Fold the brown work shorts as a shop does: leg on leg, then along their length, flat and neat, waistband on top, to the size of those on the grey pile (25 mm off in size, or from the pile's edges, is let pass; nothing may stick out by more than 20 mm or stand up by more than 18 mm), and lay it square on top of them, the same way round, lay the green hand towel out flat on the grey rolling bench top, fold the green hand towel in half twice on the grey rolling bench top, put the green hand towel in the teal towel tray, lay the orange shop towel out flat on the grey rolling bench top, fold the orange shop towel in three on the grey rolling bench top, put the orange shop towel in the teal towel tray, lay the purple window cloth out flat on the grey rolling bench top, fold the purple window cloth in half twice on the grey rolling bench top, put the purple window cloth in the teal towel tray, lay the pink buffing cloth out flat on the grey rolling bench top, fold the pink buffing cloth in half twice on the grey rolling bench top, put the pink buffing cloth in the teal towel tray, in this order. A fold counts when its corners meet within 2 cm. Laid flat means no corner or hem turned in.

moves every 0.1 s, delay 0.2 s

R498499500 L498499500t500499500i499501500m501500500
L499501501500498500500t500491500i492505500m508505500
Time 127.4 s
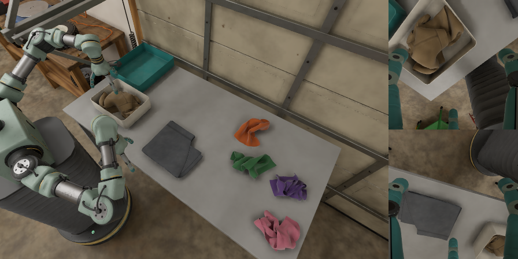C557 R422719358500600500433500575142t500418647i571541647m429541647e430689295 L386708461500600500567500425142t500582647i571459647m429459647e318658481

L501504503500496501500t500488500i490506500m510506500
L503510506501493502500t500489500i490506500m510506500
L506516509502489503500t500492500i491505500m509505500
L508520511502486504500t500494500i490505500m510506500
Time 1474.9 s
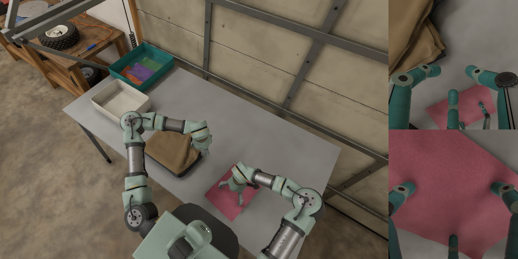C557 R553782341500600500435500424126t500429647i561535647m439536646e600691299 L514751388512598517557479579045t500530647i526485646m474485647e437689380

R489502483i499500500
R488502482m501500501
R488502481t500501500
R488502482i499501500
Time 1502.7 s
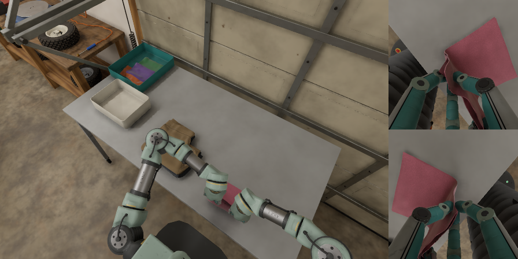C557 R552759307503600505443505418002t500493648i507506648m493506648e595670259 L526760327502600504557495582004t500507648i509494648m491493648e465692361

R501499502499500501500 L501499501499500501500
R504499505497499502500 L503500504497499502500
R507501509495498504500 L506501507495499504500
R510502512493498505500 L508503509493498505500
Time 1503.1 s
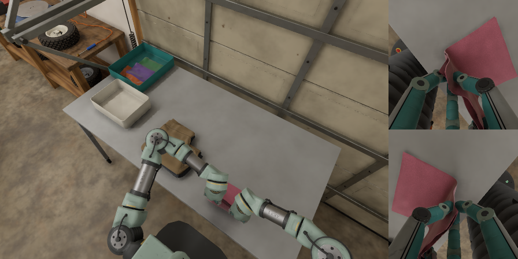C557 R552759308502600504443505418002t500493648i507506648m493506648e595671259 L526759327502600504557496582004t500507648i509494648m491493648e465692361

R512504515491497506500 L509504511491498506500
R513505516490497506500 L510505513490497506500
R512506516489497506500 L509507514490498506500
R511508516490498506500 L509509514490498506500
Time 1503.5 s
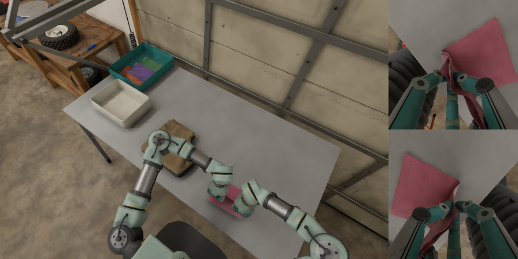C557 R556760312496600494445493416002t500493648i507506648m493506648e596674261 L529761330496600494555508583004t500507648i509494648m491493648e467695361

R511510515490499506500 L509511514490499506500
R511513514491499506500 L509512514491499506500
R511514513491499506500 L509514514491499506500
R509516512492499505500 L509515514492499506500
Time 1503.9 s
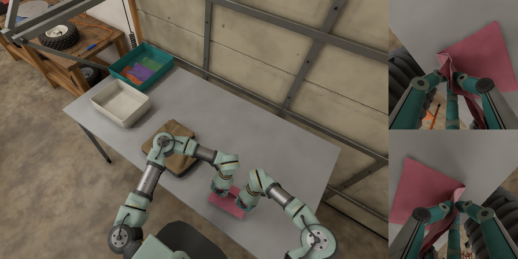C557 R561764319487597480449476417002t500493648i507506648m493506648e594682270 L533765336488597479551524582004t500507648i509494648m491493648e471700360

R508516512492499505500 L508515514492499506500
R507516512492500505500 L508514513492500505500
R508514512492500505500 L507513513492500505500
R508512511492500504500 L506512511493500505500
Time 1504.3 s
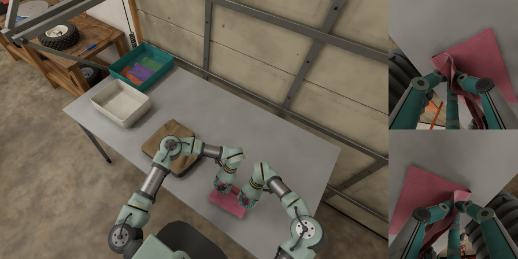C557 R563770323482594470452465420002t500493648i507506648m493506648e591688275 L536770340481593470549536580004t500507648i509494648m491493648e476703359

R507509509494500504500 L504509508494500504500
R504506506495500503500 L503506505496500503500
R502503503
hold
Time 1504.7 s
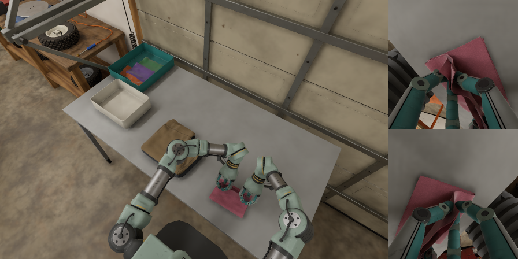C557 R566774327476589461454454424002t500493648i507506648m493506648e586698284 L538775345476589460546546575003t500507648i509495648m491493648e484708356

L499499499500500500500
hold
L499499499
hold
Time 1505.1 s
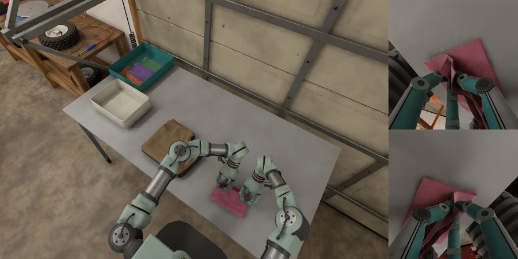C557 R566775328475588460455453424002t500493648i507506648m493506648e585699285 L539775345476588460546547575003t500507648i509494648m492493648e484709356

hold
R500499499 L499500500
R500500500499500500500 L500501501499500501500
R501502502498500501500e494514507 L502503502
R502504503498500502500 L503504502498499502500
R504505504497500502500 L504506504497499502500
